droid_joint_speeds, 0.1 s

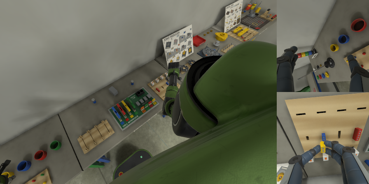R joints 49 22 67 -20 -56 -130, 461 -675 81, 18 5 -98, -2 100 5, 5, tips 0 -12 144, 12 11 146, -12 10 147. L joints 36 1 120 0 -109 0, 473 510 249, 63 47 -62, -50 -37 -78, 126, tips 0 75 145, 12 -74 147, -12 -74 147. Torso joints 775. Base. Head -37 57. Camera 88 -43 927, 43 -33 -84, -60 -80 0

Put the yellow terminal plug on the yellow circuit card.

[-0.33, -0.45, 0.74, -0.13, -0.40, 0.23, 1.00, 0.000, 0.000, 0.000, 0.000, 0.000, 0.000, 0.000, 0.000, 0.000, 0.00, 0.00, 0.00, 0.00, 0.00, 0.00, 0.00, 0.000, 0.000, 0.000, 0.000, 0.000, 0.000, 0.000, 0.000, 0.000, 0.000, 0.000, 0.000, 0.00, 0.00, 0.00]
